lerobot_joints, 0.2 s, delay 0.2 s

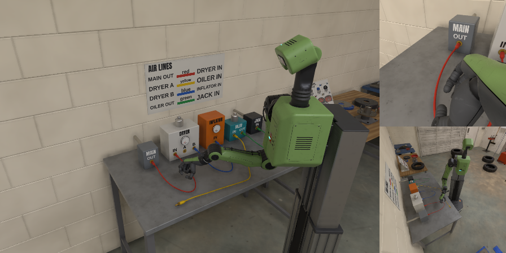R joints -8 15 115 -62 68, 490 -230 92, 40 37 -84, 67 -75 -2, 13, tips 17 27 106, 17 66 107, 7 43 74, -10 40 66. Torso joints 832. Base. Camera 416 947 986, 3 -89 -45, -100 -3 0
{"j1.pos": -7.9, "j2.pos": 14.9, "j3.pos": 115.3, "j4.pos": -61.8, "j5.pos": 68.0, "grip.pos": 13, "thumb_x.pos": 16.7, "thumb_y.pos": 26.9, "thumb_z.pos": 106.2, "index_x.pos": 17.4, "index_y.pos": 66.3, "index_z.pos": 107.2, "middle_x.pos": 6.6, "middle_y.pos": 43.2, "middle_z.pos": 74.0, "ring_x.pos": -10.0, "ring_y.pos": 40.5, "ring_z.pos": 65.9, "t1.pos": 832.0, "forward.pos": 0.0, "left.pos": 0.0, "turn_left.pos": 0.0}

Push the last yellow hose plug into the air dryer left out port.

{"j1.pos": -8.1, "j2.pos": 15.1, "j3.pos": 115.3, "j4.pos": -61.5, "j5.pos": 68.3, "grip.pos": 13, "thumb_x.pos": 16.8, "thumb_y.pos": 27.0, "thumb_z.pos": 106.2, "index_x.pos": 17.1, "index_y.pos": 66.2, "index_z.pos": 107.1, "middle_x.pos": 6.6, "middle_y.pos": 43.1, "middle_z.pos": 74.0, "ring_x.pos": -10.0, "ring_y.pos": 40.5, "ring_z.pos": 66.0, "t1.pos": 832.0, "forward.pos": -4.3, "left.pos": -0.1, "turn_left.pos": 1.9}
